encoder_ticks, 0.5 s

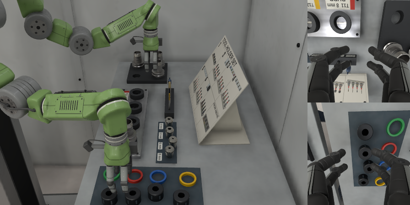R joints 25 -27 77 55 49 -132 -63, 429 -355 121, 1 0 -100, 6 100 0, 52, tips 18 -34 147, 18 34 147, -18 34 147, -18 -34 147. L joints 14 5 41 67 118 150 10, 521 305 137, -1 -1 -100, 7 100 -1, 38, tips 18 27 146, 18 -27 146, -18 -27 146, -18 27 146. Torso joints 824. Base. Camera 532 -1003 812, 0 83 -55, 100 -1 -3
2327,1741,2924,2672,2601,547,1333,52,18,-34,147,18,34,147,-18,34,147,-18,-34,147,2207,2100,2519,2815,3394,3760,2161,38,18,27,146,18,-27,146,-18,-27,146,-18,27,146,824,0,0,2048

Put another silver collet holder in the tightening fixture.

2327,1740,2925,2672,2601,546,1332,52,18,-35,146,18,34,147,-18,34,147,-18,-34,147,2336,2295,2368,2701,3515,3599,2160,38,18,27,146,18,-27,146,-18,-27,146,-18,27,146,824,0,0,2048
